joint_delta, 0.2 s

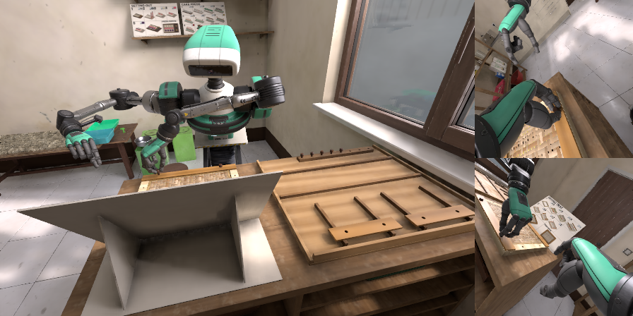R joints 107 122 -87 113 151 -55 -71, 418 -434 113, 36 32 -88, 66 58 48, 50, tips 15 2 124, 15 91 125, 6 44 74, -9 40 66, -21 40 59. L joints 127 -2 -100 95 97 -43 14, 394 -243 54, 4 2 -100, -11 99 2, 5, tips 15 -36 124, 23 -56 125, 6 -57 125, -10 -43 56, -22 -42 51. Torso joints 107. Base. Camera 1102 19 476, -87 5 -49, 9 100 -4

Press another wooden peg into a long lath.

R500500500500500500500499t500500500i500500500m500500500r500500500l500500500 L499499499499499501500495t500490497i499504499m501506498r499501500l501501500 B500500500
